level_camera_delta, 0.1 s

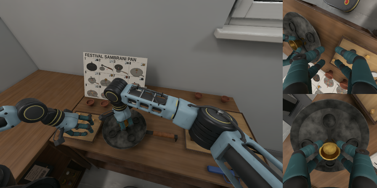R -85 487 284, 0 100 0, -55 0 84, 28, tips 20 -22 130, 19 22 130, -19 24 131, -19 -25 131. L -247 477 249, 42 89 18, -88 45 -13, 23, tips 19 19 131, 19 -20 131, -19 -19 131, -19 20 131. Base. Head 12 45. Camera 583, 0 71 71, 100 0 0

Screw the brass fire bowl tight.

R501500500500527500485t499508498i501486496m501483495r501517495 L500500500500500500501t500500500i500500500m500499500r500500500 B500500500
